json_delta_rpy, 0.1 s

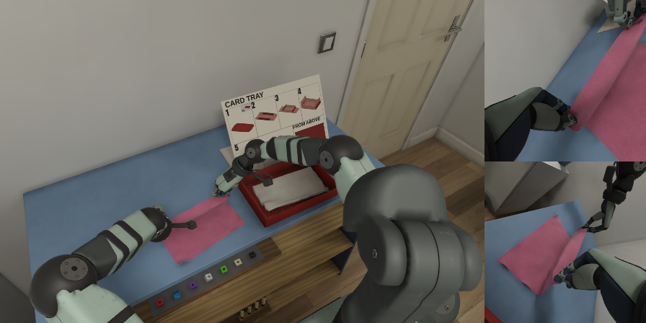R 618 -76 98, 26 -7 -96, -1 100 -7, 0, tips 8 47 101, 17 36 103, 4 59 105, -11 46 102. L 601 148 93, 12 -1 -99, -99 7 -12, 0, tips 13 -34 105, 19 -43 106, 3 -39 106, -11 -39 102. Base. Camera 8 190 911, 63 -33 -71, -46 -89 0

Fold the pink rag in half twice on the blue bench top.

{"right": {"position": {"x": 1.7, "y": -3.2, "z": 0.0}, "rotation": {"roll": 0.0, "pitch": 0.0, "yaw": 0.9}}, "left": {"position": {"x": -0.7, "y": -3.2, "z": 2.7}, "rotation": {"roll": 0.0, "pitch": 0.1, "yaw": 1.0}}}
